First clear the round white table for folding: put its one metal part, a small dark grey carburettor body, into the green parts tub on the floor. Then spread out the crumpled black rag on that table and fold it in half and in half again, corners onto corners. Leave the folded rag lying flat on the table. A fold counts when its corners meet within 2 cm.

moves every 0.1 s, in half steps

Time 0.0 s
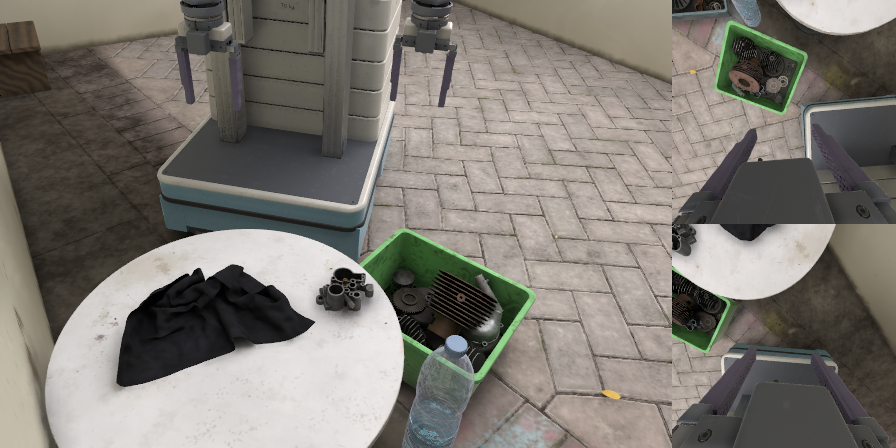C539 R448607470500600500402500521080e447470473 L543605478500600500402500521080e555470466

hold
L496500492500494500500
L488498479500488500500
L479496452500472500500
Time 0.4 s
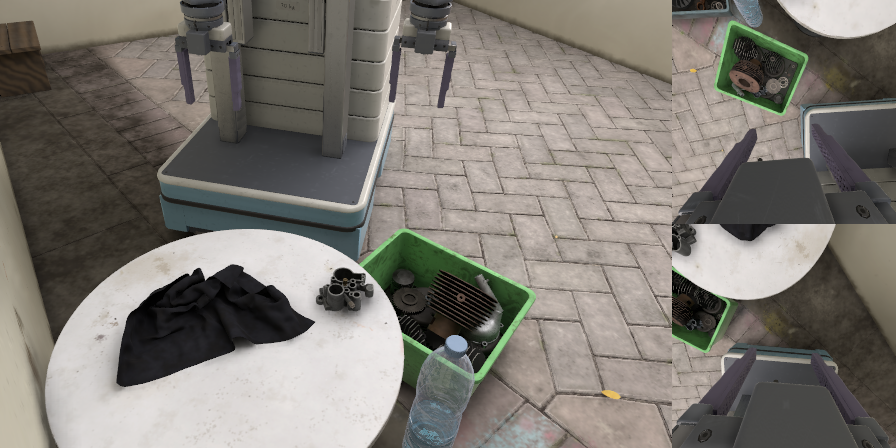C539 R448607470500600500402500521080e446470473 L542605476500600500401500517080e553470465

L465496424500456500500
L454494401500442500500
L448494389500434500500
L443492383500432500500
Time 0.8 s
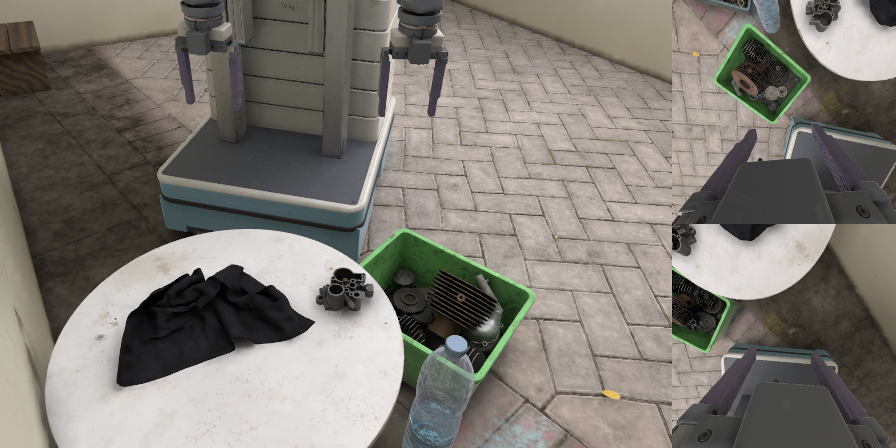C539 R448607470500600500402500521080e447470473 L535604461500600500401500486080e540467457

L442492380500430500500
L443492378497428501500
L443492378497428501500
L443492378497428501500
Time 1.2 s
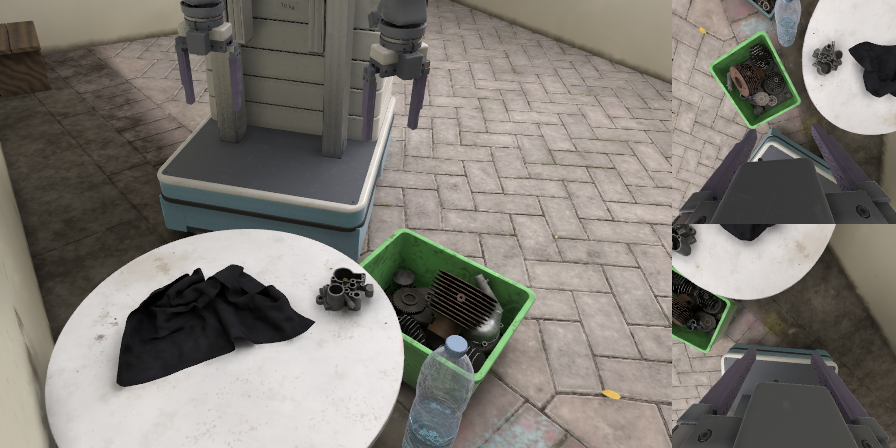C539 R448607470500600500402500521080e447470473 L526603441500600500414500448080e525467451

L443492378500430500500
L444490377500428500500
L443492378500426500500
L444492381499428502500
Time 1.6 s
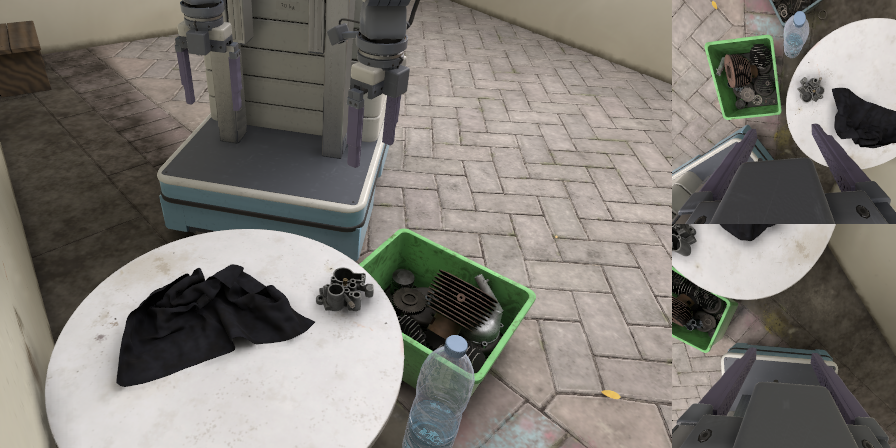C539 R448607470500600500402500521080e447470473 L517602421500600500441500419080e515469447

L445492383499430502500
L452494401500440500500
L463496424500454500500
L477498452498470499500
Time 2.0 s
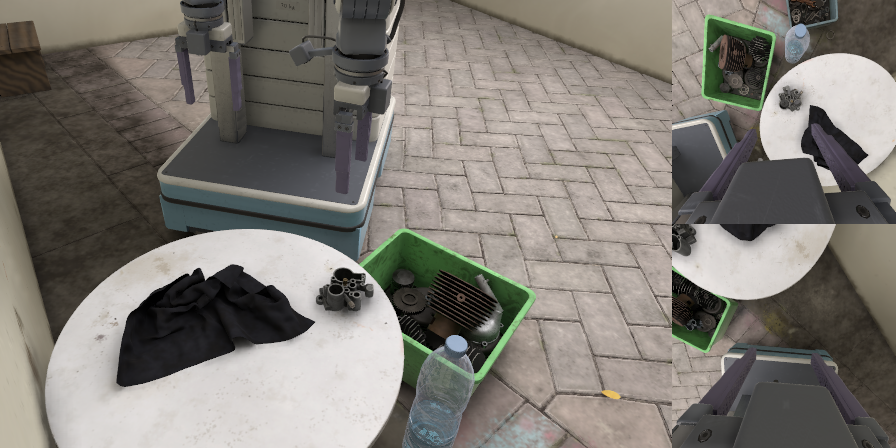C539 R448607470500600500402500521080e447470473 L510601407500600501468501405080e508474444

L488498475
hold
hold
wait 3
R500506500e500506500 L500508500e502508501
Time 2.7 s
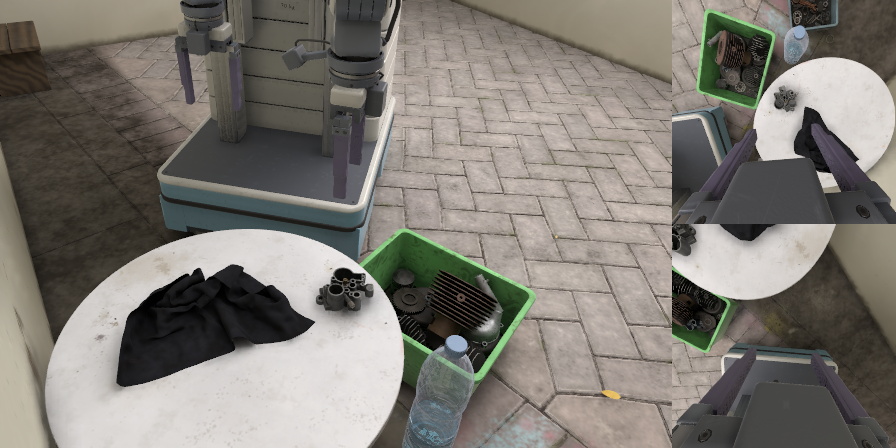C539 R448607470500600500402500521080e446470473 L509601404500600500474500403080e507475443

R500518500e500518500 L500518500e502520501
R500534500e500534500 L500534500e502536501
R500548500e500548500 L500548500e500548500
R500562500e501562496 L500560500e501560496
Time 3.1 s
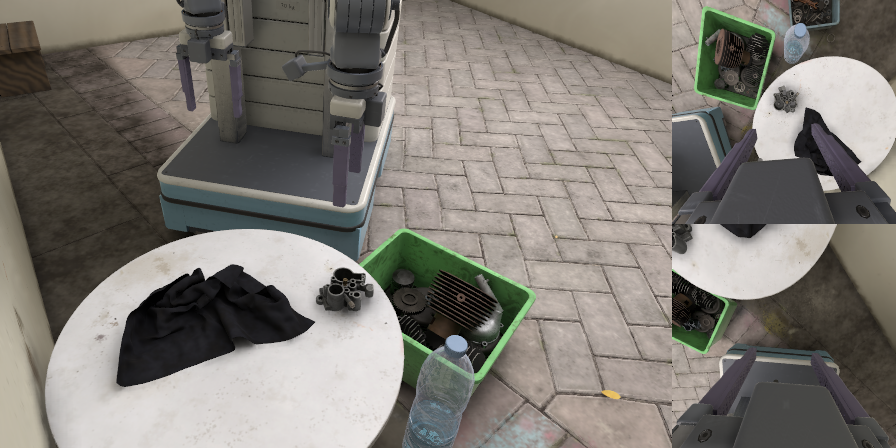C539 R448611470500600500402500521080e447474473 L509605404500600500474500403080e507480443

R500566500e502566494 L500566500e501566496
R500566500e502566494 L500566500e501566496
R500562500e501562498 L500562500e501562498
R500558500e500558500 L500558500e501560498
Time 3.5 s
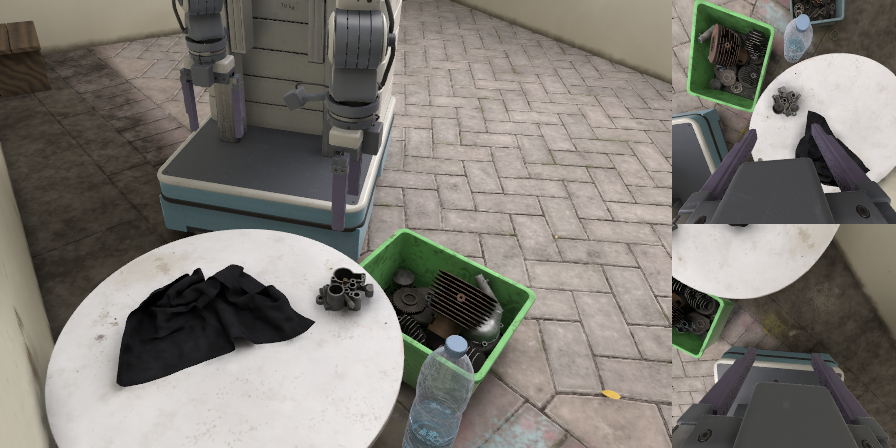C539 R448622470500600500402500521080e447485472 L509616404500600500474500403080e507490442

R500556500e500558500 L500558500e500558500
R500556500e500556500 L500556500e500556500
R500556500e500556500 L500556500e500556500
R500556500e500556500 L500554500e502556501
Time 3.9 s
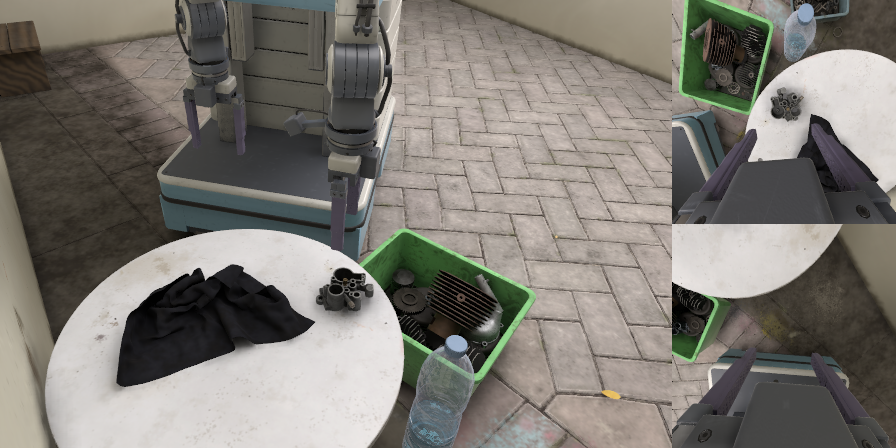C539 R448631470500600500402500521080e447494472 L509626404500600500474500403080e507499442

R500556500e500556500 L500556500e502556501
R500556500e500556500 L500556500e502556501
R500554500e500554500 L500554500e502556501
R500554500e500554500 L500554500e500556500
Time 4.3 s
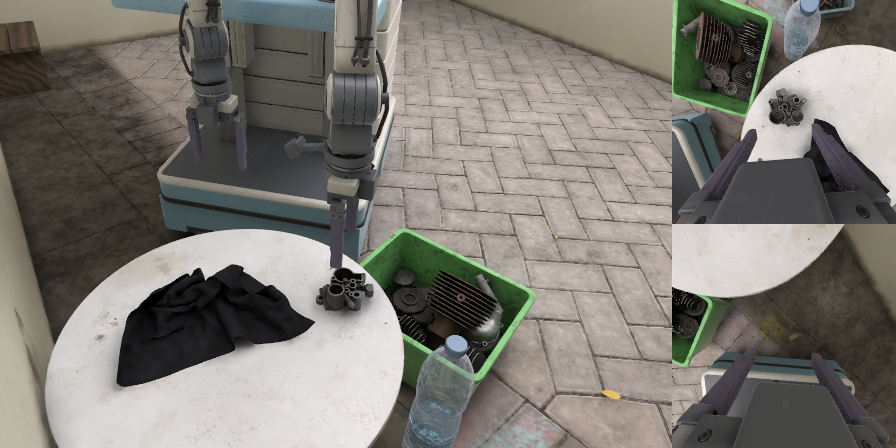C539 R448641470500600500402500521080e447504472 L509635404500600500474500403080e507508442

R500552500e499552502 L500552500e502554501
R500546500e498546506 L500546500e501550503
R500534500e495534507 L500534500e501538504
hold
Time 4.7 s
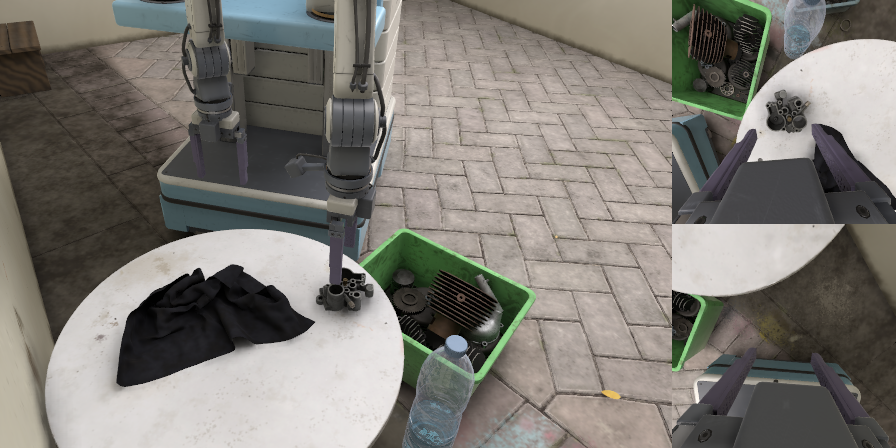C539 R448648470500600500402500521080e447511472 L509642404500600500474500403080e507517443

R500508500 L500508500
hold
hold
hold
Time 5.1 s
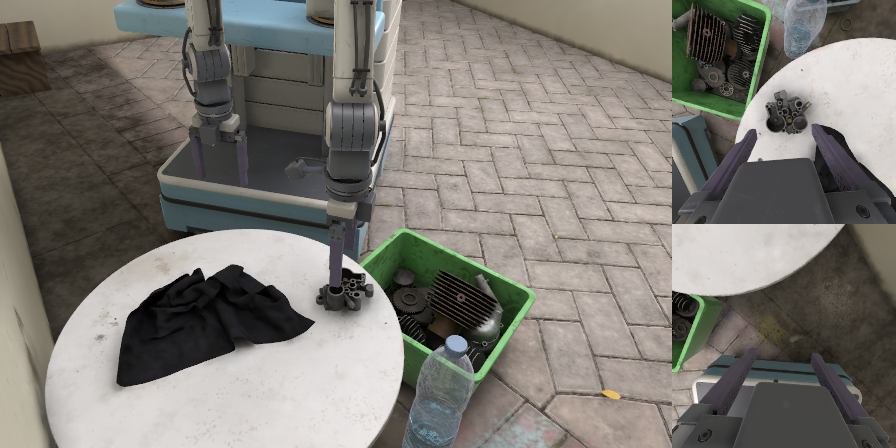C539 R448649470500600500402500521080e446512473 L509643404500600500474500403080e507518443

hold
R500500500 L498506499500498500500
L496514499502496501500
L493526495502494501500
L493536495
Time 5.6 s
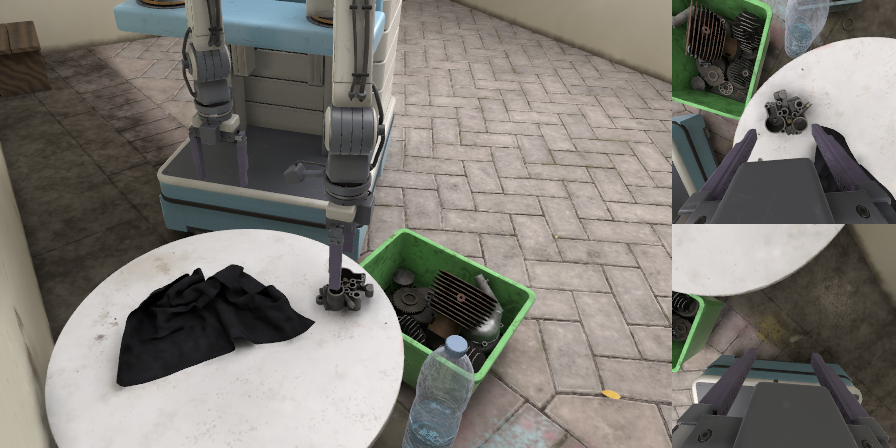C539 R448649470500600500402500521080e446512473 L509645403500600500476500403080e507519442

L495542496500496500500
L497542497
L498542499
L500538500
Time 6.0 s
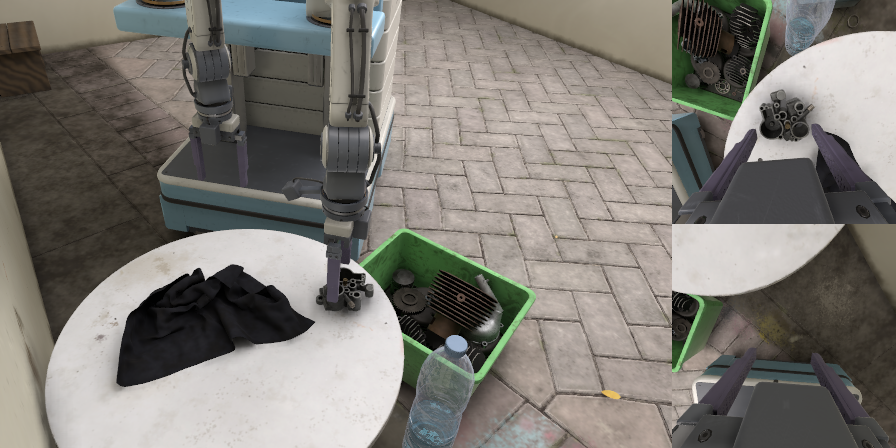C539 R448649470500600500402500521080e446512473 L508652403500600501477501403080e507525440

L500530500
L500522500
hold
hold
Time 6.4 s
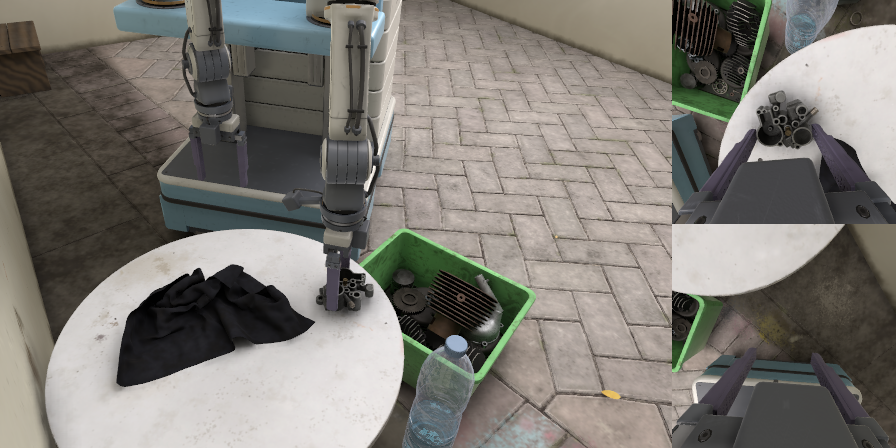C539 R448649470500600500402500521080e446512473 L508656403500600500477500403080e507528439

hold
hold
L500500500499500502460
L500500500500500500460
L502500501500500500460
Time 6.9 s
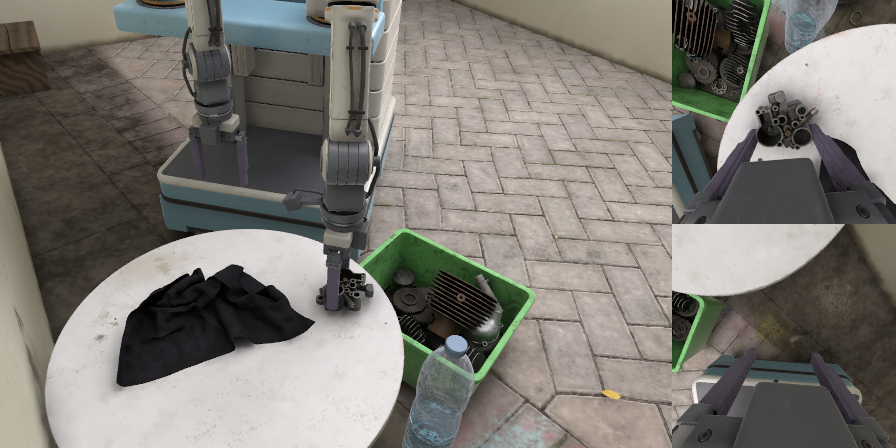C539 R448649470500600500402500521080e446512473 L508656403500600500477500403075e507529438

L500500500500500500490
L500500500500500500490
L500500500500500500490
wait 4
L500490500
L500480500
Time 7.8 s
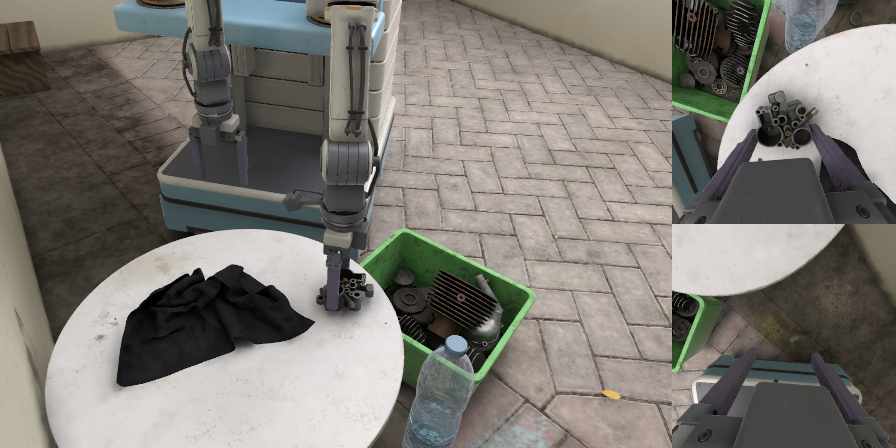C539 R448649470500600500402500521080e446512473 L508656403500600500477500403075e507528438

L503460503
L507446509
L520440528500504500500
L535448550500508500500
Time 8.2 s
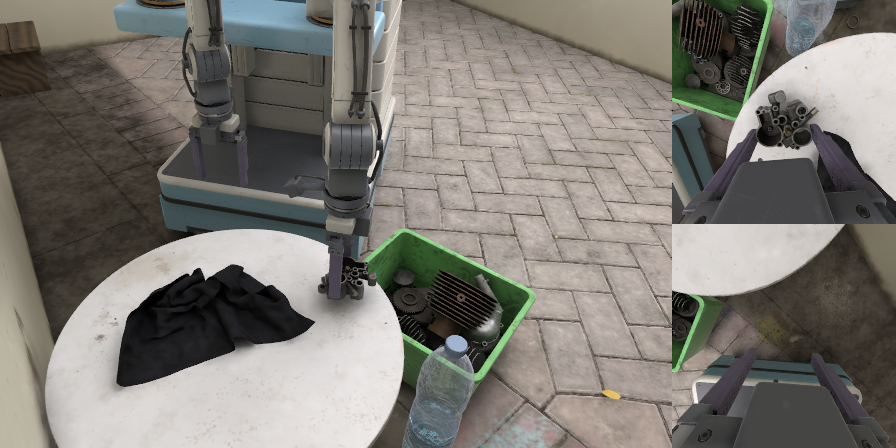C539 R448649470500600500402500521080e446512473 L509649404500600500477500403075e508522441

L554462576500514500500
L567474593500516500500
L575480607500518500500
L578484612500520500500
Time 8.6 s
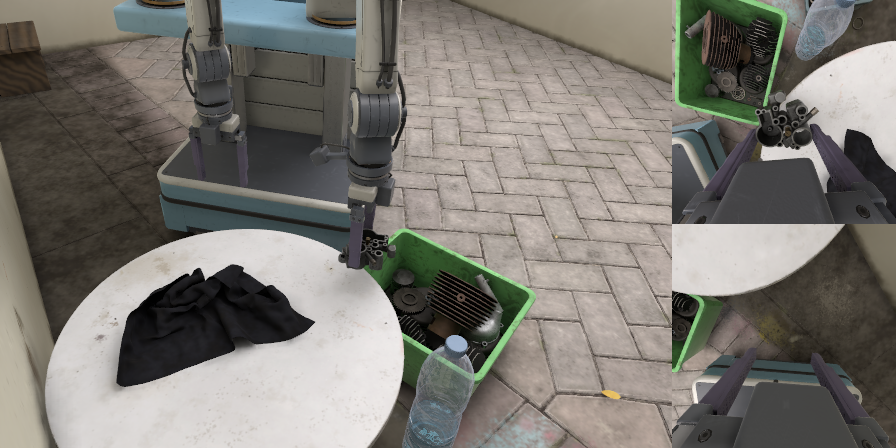C539 R448649470500600500402500521080e446512473 L518644418499600500469499405075e515513446

L578488612501520498500
L577492612503520499500
L578498612503520499500
L579502612502520501500
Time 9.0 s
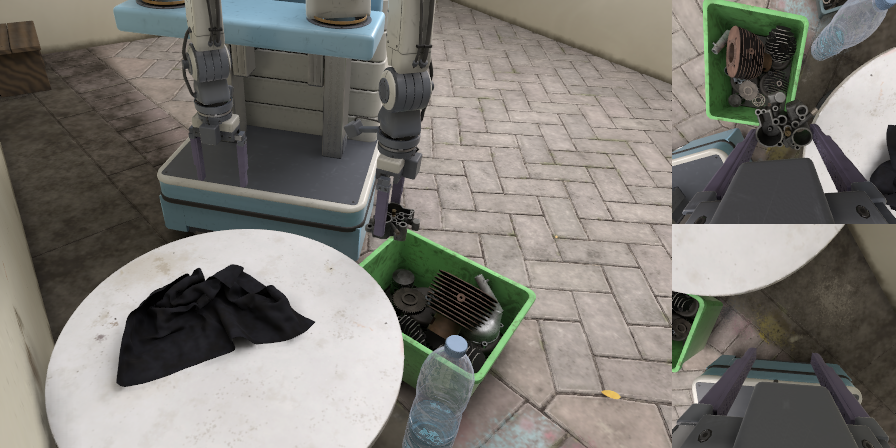C539 R448649470500600500402500521080e446512473 L531643436500600500458500409075e526508452

L579508614500518500500
L579510612500518500500
L576510609500518500500
L570510603500518500500
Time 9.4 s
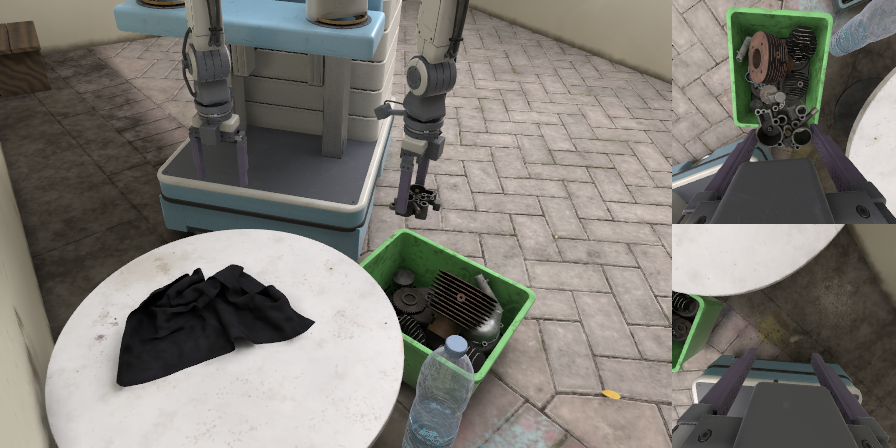C539 R448649470500600500402500521080e446512473 L544645454500600500449500414075e541508459

L556508581500516500500
L540506561
L524502534501506498500
L511500517
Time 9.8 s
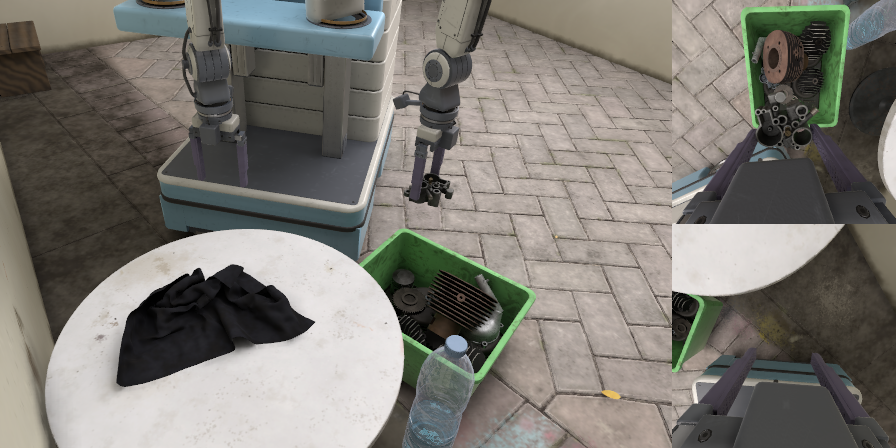C539 R448649470500600500402500521080e446512473 L551646466499600500444500417075e551509466

hold
hold
hold
hold
R500502500 L500502500
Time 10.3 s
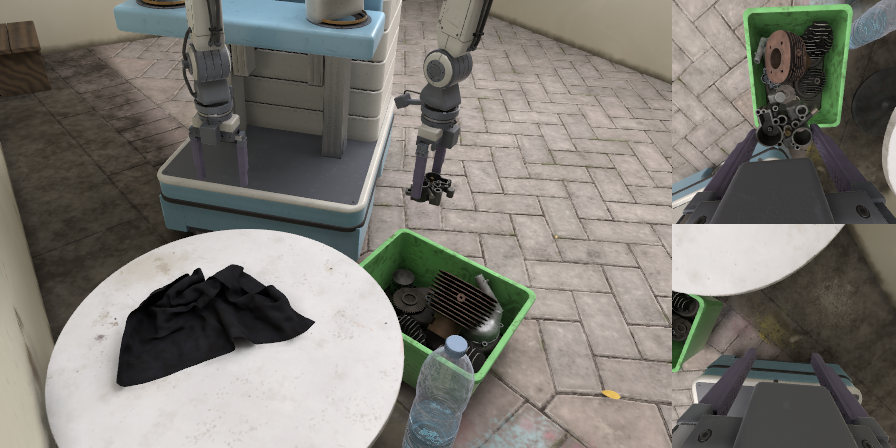C539 R448649470500600500402500521080e447512473 L552646466500600500443500418075e552509466

R500510500e500510500 L500510500e499510502
R500524500e500524500 L500522500e499522502
R500538500e500540500 L500536500e499536504
R500552500e501552498 L500550500e502550501
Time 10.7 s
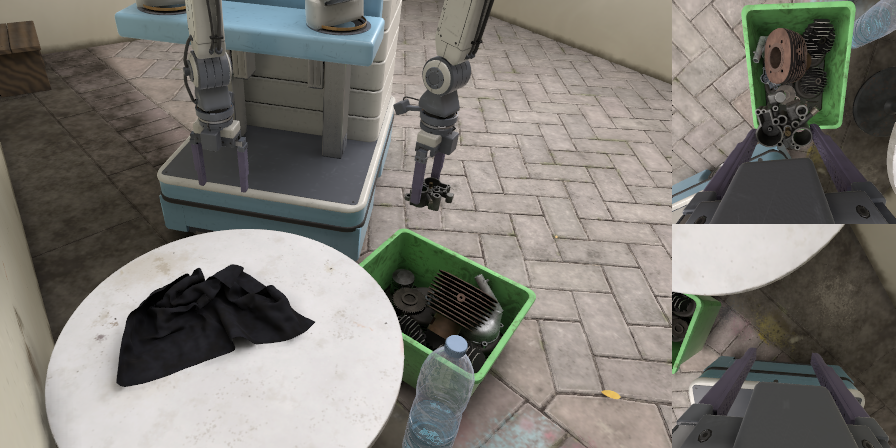C539 R448654470500600500402500521080e447516473 L552650466500600500443500418075e552512466

R500564500e502564494 L500562500e505562498
R500566500e502566494 L500564500e506566496
R500562500e501562496 L500560500e503560497
R500554500e500554500 L500552500e500554500
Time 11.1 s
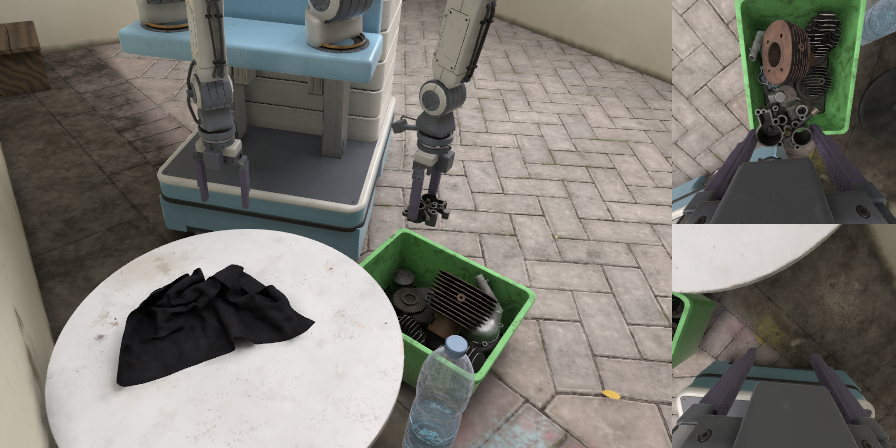C539 R448664470500600500402500521080e447526472 L552660466500600500443500418075e553522466

R500554500e500554500 L500552500e499552502
R500554500e500554500 L500552500e499552502
R500552500e499554502 L500552500e499552502
R500554500e499554502 L500552500e499552502
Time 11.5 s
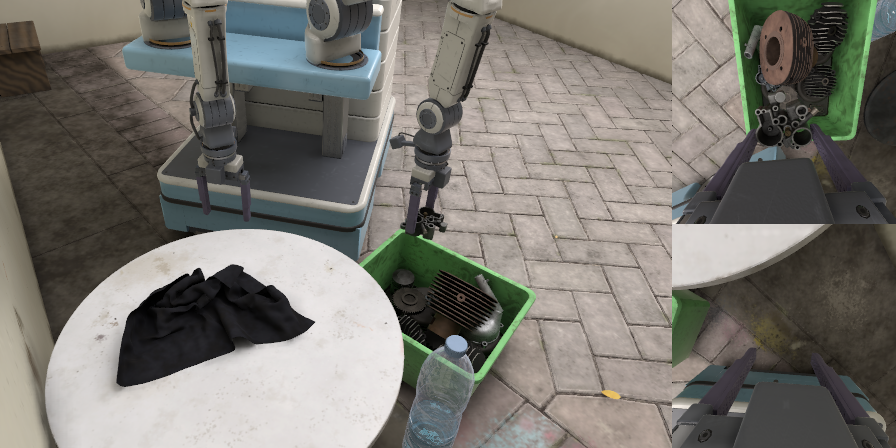C539 R448673470500600500402500521080e447535472 L552669466500600500443500418075e552531466

R500556500e500556500 L500556500e500556500
R500558500e500558500 L500556500e500556500
R500556500e500556500 L500554500e499554502
R500554500e500554500 L500552500e499552502
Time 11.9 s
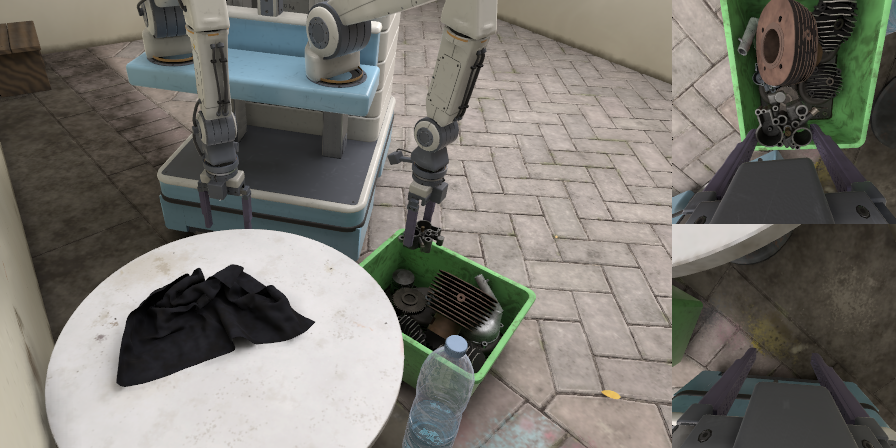C539 R448682470500600500402500521080e447544472 L552679466500600500443500418075e553540466

R500552500e500552500 L500550500e499550502
R500552500e500552500 L499550502e499550502
R500552500e500552500 L500550500e499550502
R500548500e499548504 L500546500e497546503
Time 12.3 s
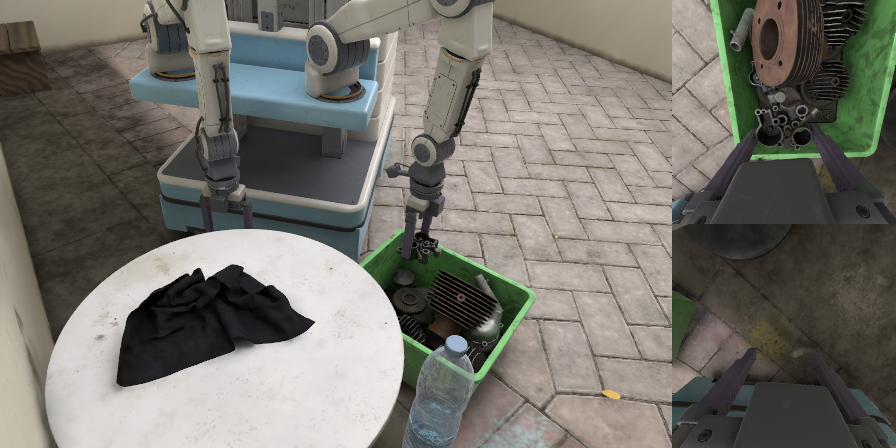C539 R448691470500600500402500521080e447552472 L552687466500600500443500418075e552549466

R500536500e495538507 L500536500e493536508
R500522500 L500522500
hold
hold
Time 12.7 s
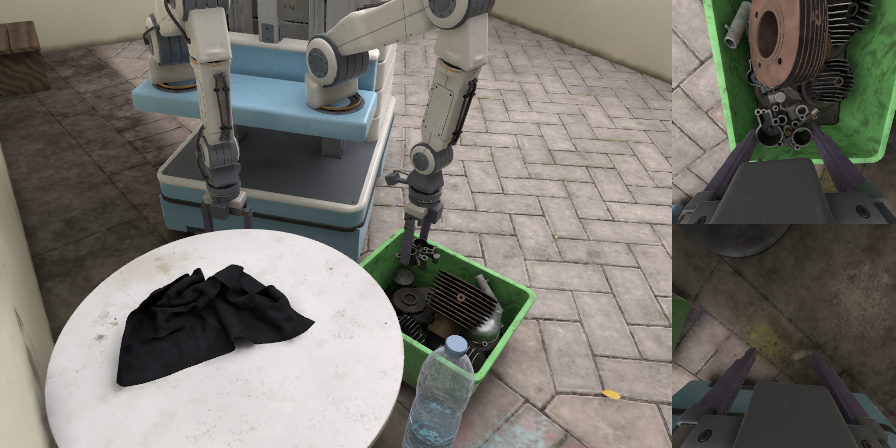C539 R448694470500600500402500521080e446557473 L552691466500600500443500418075e552553467

hold
L500510500
L499522497
L499544497
L499564496
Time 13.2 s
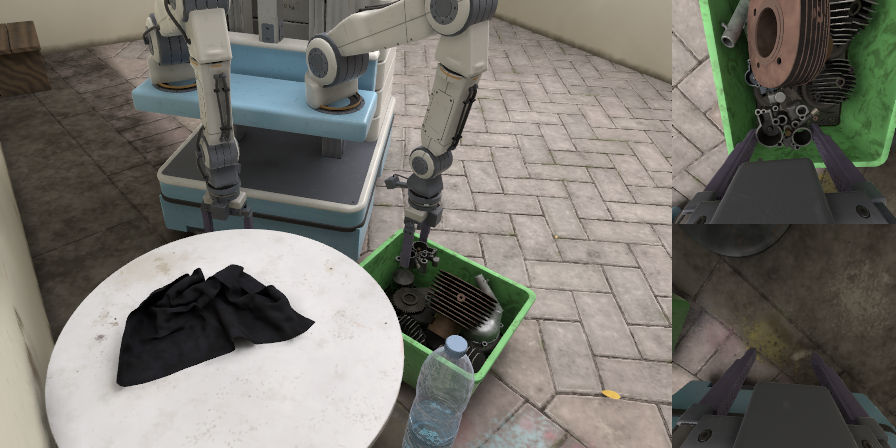C539 R448694470500600500402500521080e447557473 L552693466500600500443500418075e553557465

L499580496
L499586496
L499586496
L499582496
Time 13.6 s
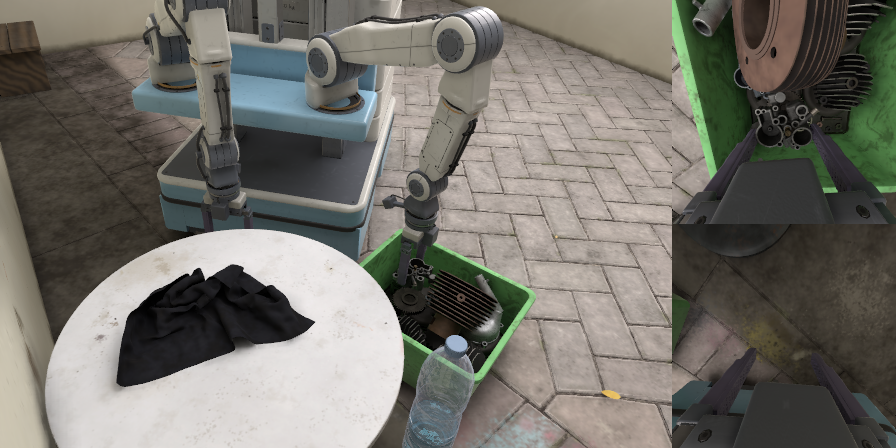C539 R448694470500600500402500521080e447557473 L552707465500600501443500418075e557571460

L499570496
L499556497
L498540499
L500532500
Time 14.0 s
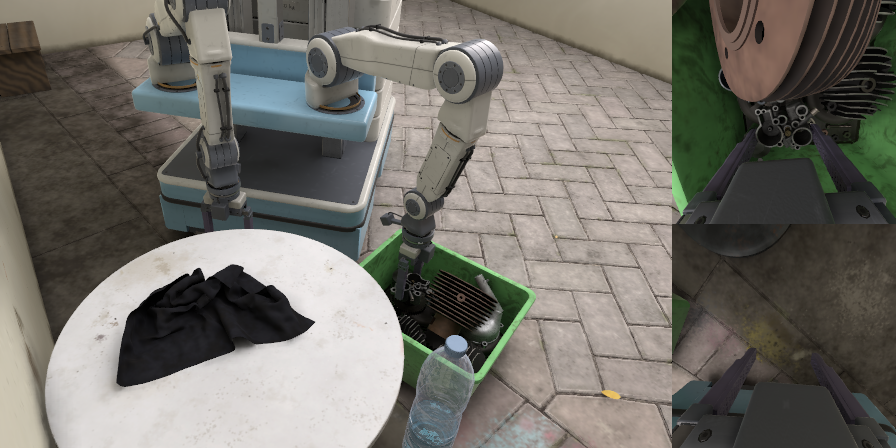C539 R448694470500600500402500521080e447557473 L552717465500600500443500418075e559581457

L500522500
L500516500
L500508500
L500506500500500500510
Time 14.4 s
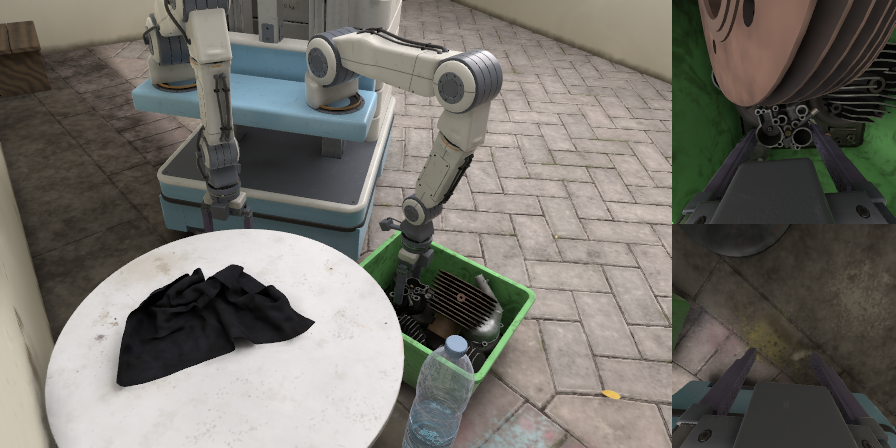C539 R448694470500600500402500521080e447557473 L552721465500600500443500418075e559585456

hold
hold
hold
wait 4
R498484499 L500488500
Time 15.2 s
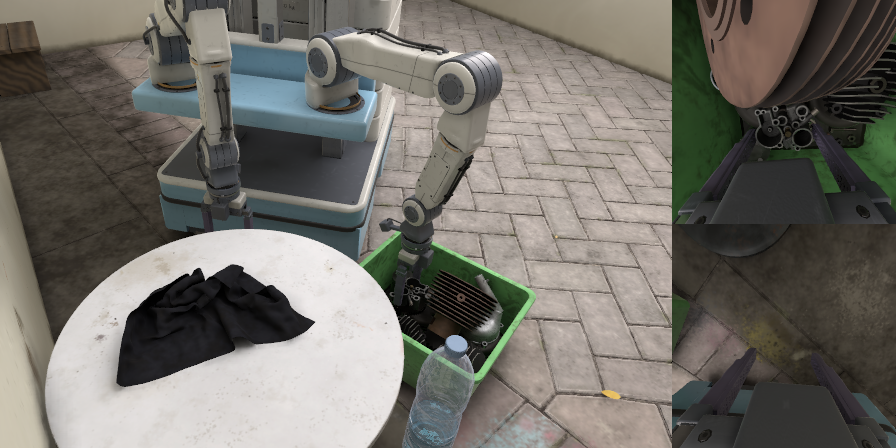C539 R448694470500600500402500521080e447557473 L552722465500600500443500418080e559585456

R497462497 L500474500
R496426492 L500450500
R495394490 L500430500
R496370486 L497406497
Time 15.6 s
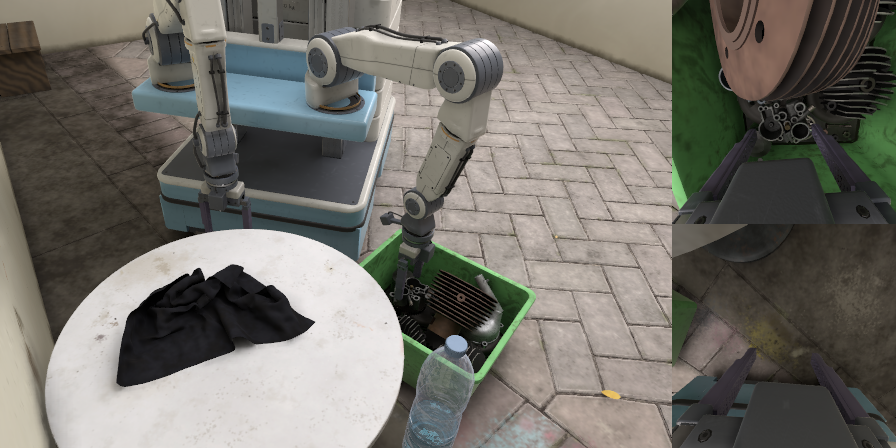C539 R448685469500600500402500521080e443548478 L552715465500600500443500418080e558579457

R495360485 L496388494
R492358480 L492372493
R491362471 L489362490
R487374451497498501500 L487356489
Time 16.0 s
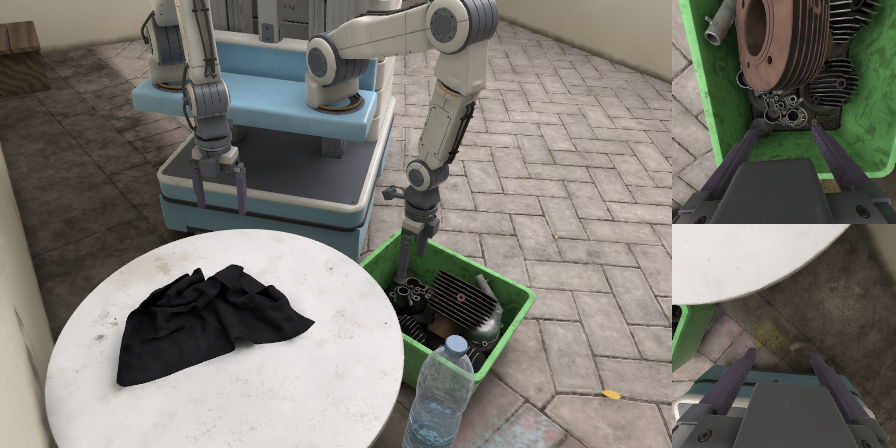C539 R447665466500600500402500521080e434531493 L551699464500600500443500418080e552559462

R484386431495496502500 L484356486
R478400410493494502500 L478360478499496502500
R476408394490494503500 L470368464500490500500
R474418385489494502500 L460378446500480500500
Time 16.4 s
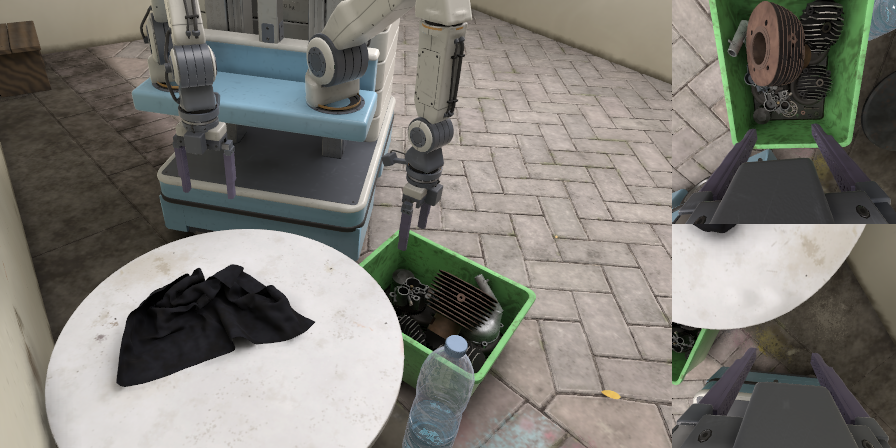C539 R444647455500600497402500519080e427526500 L548675461500600500444500417080e538537473

R476428379489494502492 L452386432502474501500
R477450371486494504500 L445390421500470500500
R478470363484494503493 L442392418499468502500
R478490357480494502500 L439402415499468502500
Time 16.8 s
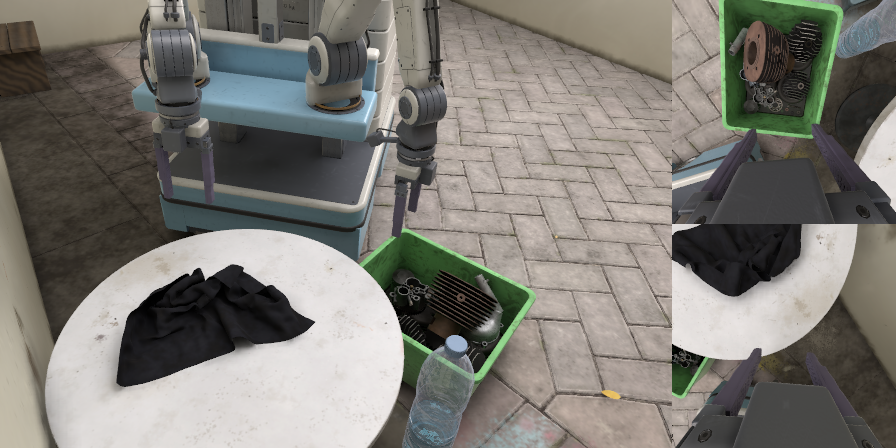C539 R440635432498599489401500515065e426528496 L540654449501600500458500409080e523527481

R480502351480492502493 L434414411499466502490
R481510349478492503500 L426440402500466500500
R481512349478492503492 L421464394500466500489
R481512349478494503500 L414484387499466502500
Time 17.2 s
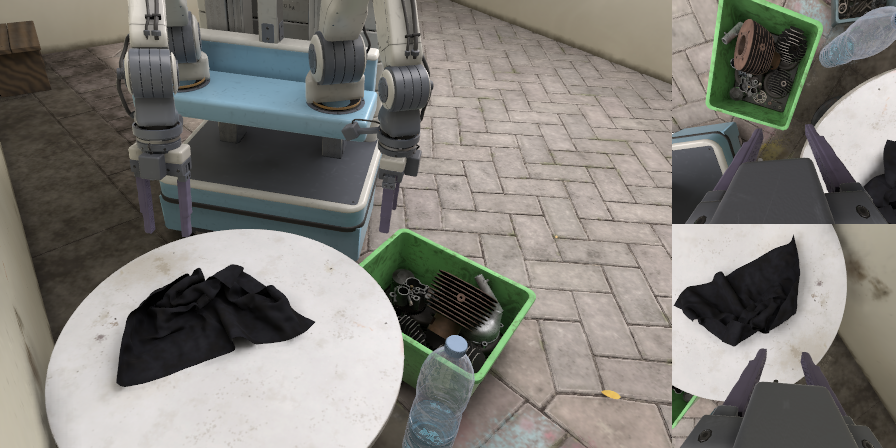C539 R437636408498598478401500511050e425536484 L528643433501600500476500403061e515525481

R481510347478494503493 L411494384499466502493
R483510348478494503500 L409498384499466502500
R482510350478492503493 L409500384499466502491
R483510354478492501500 L409500384499466502500
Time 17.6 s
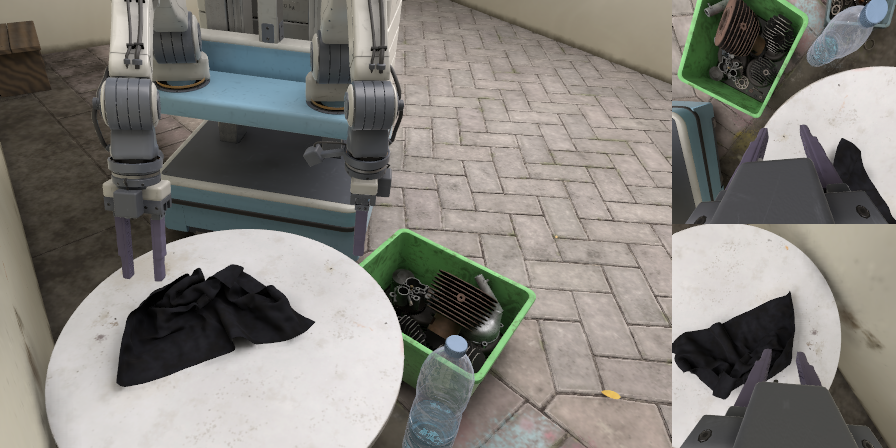C539 R434637384498595468400500507036e425549471 L514642414500600500495500400045e509531470

R485510368480494502500 L409502386497466501492
R488508396485496501500 L411502386498468499500
R492506432489496500500 L417500393498470499500
R496502463492498499500 L432500410500474500500
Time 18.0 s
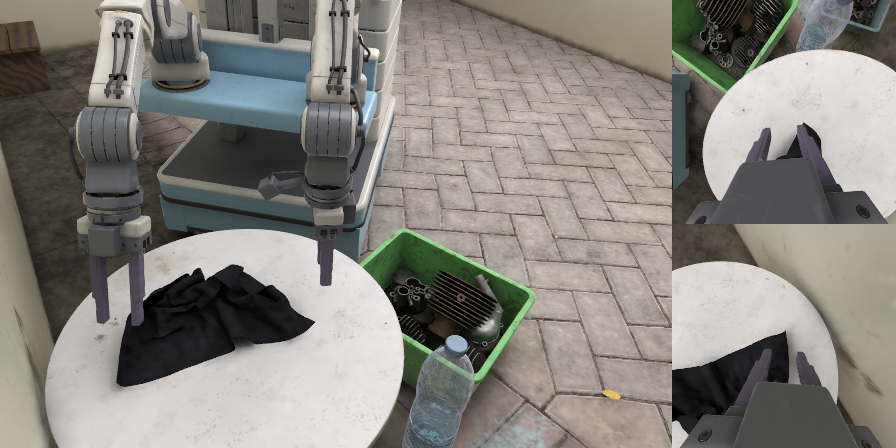C539 R432639365498591460400500504036e424564462 L500642396500600500513500401037e502541459

L450500436499480502500
L471500462
L485500482
hold
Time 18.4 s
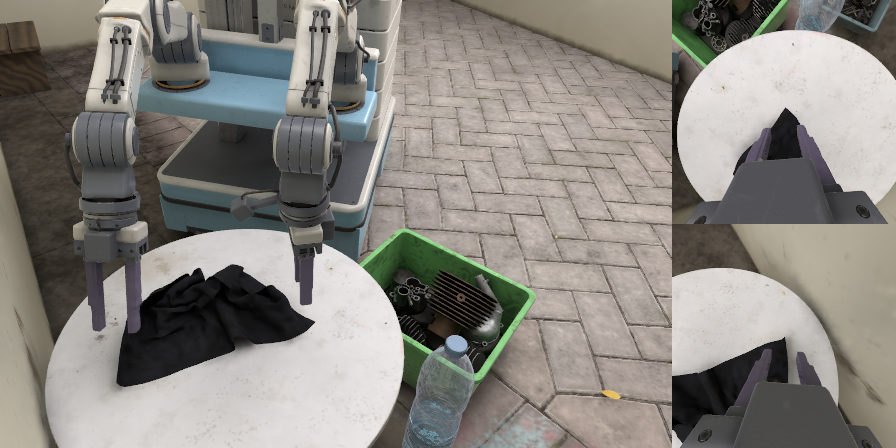C539 R432639363499591458400500504036e424565461 L494642387500600500522500402037e499547453

hold
hold
hold
R503506497500504500500 L500504500
R505514493499508502500 L500510500
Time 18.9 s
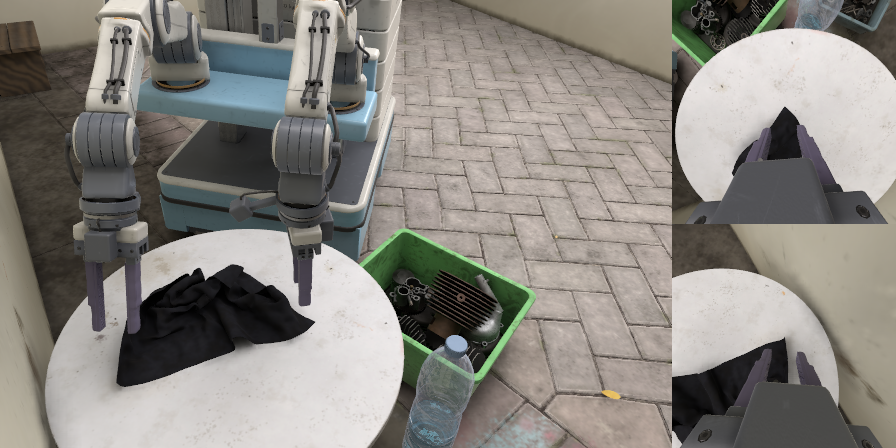C539 R432639363498591458400500505036e424565461 L493643387500600500522500402037e499547453

R509530486497518501500 L503522499
R510542482496526501500 L503532499
R512552479494532500500 L503540497
R510554478493534502500 L501544496
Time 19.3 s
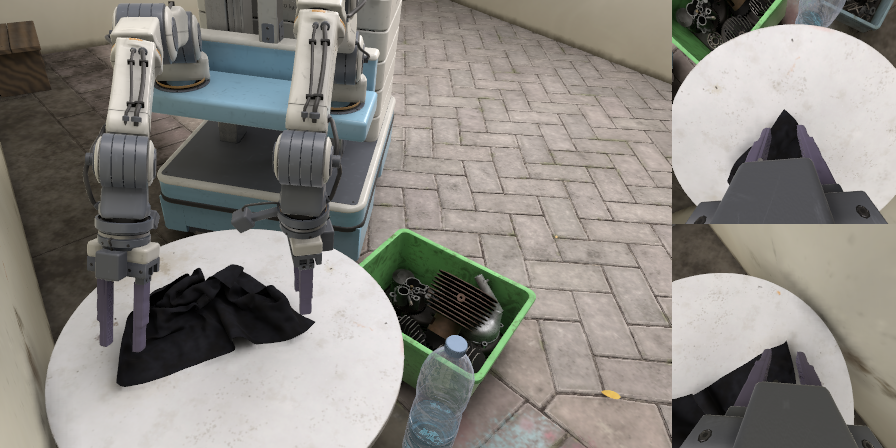C539 R434646360492590456402500519036e427572459 L494648387500600500522500402037e499549452

R508556482493528502500 L501546496
R505554485495522502500 L501544498
R497548490497514501500 L500542500
R491542495 L500536500
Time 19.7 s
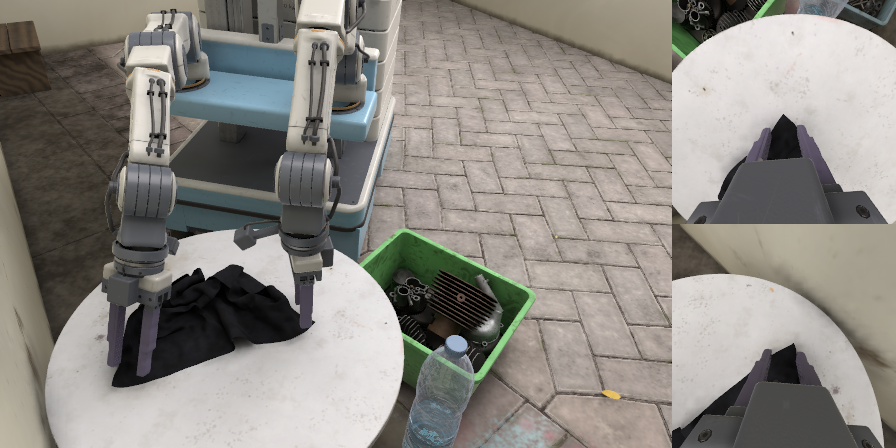C539 R434653358486588456405500530036e430582457 L494654386500600500522500402037e499552449

R484534499 L500532500
R481528500 L500526500
R483522500 L500520500
R487514500 L500512500
